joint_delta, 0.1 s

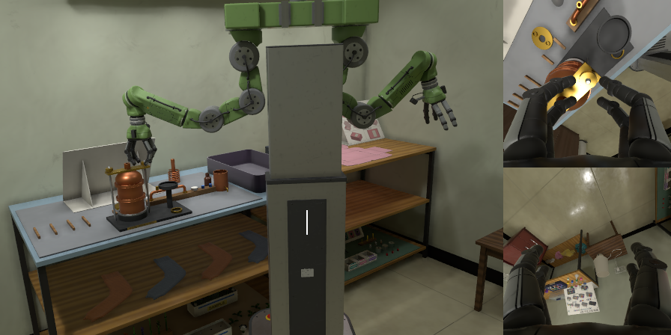R joints 87 -33 76 93 114 155 23, 105 -568 1134, 3 -34 -94, 100 8 0, 126, tips 18 -74 147, 18 74 147, -18 74 147, -18 -74 147. L joints 88 -8 63 59 117 152 104, 93 627 1026, 0 0 -100, -24 -97 0, 34, tips 19 25 146, 18 -25 146, -18 -25 146, -18 25 147. Torso joints 832. Base. Camera -1645 190 1454, 96 0 -26, -1 -100 -4

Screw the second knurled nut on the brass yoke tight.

R500500502499499501499500t500500500i500500500m500500500r500500500 L499481500523494507790501t500500500i500500500m500500500r500500499 B500500500
